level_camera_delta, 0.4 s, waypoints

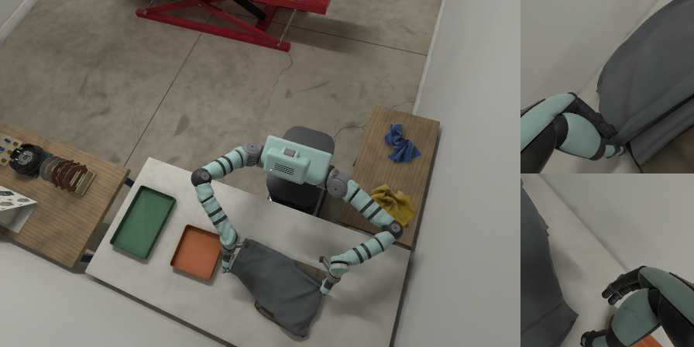R -292 1467 101, -2 100 -5, -38 -5 -93, 48, tips 13 9 104, 17 70 106, 4 70 106. L 144 1528 -15, -7 99 -13, 44 15 89, 0, tips 12 -29 106, 18 -41 105, 3 -41 106. Base. Camera 1580, -9 93 36, 99 10 0

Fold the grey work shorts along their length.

R500500500500500500499t500500500i500500500m500500500 L503494510496499502500t505459478i497524486m501511492
